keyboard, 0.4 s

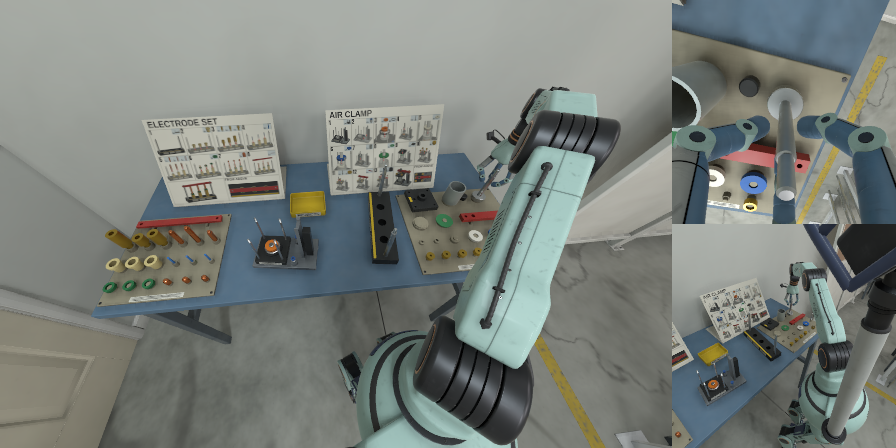R 542 548 588, 0 100 0, 98 0 -18, 28, tips 0 -22 146, 19 11 145, -19 11 145. Base. Head -24 54. Camera 1520, 0 81 58, 100 0 0

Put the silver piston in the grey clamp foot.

> f15 z5
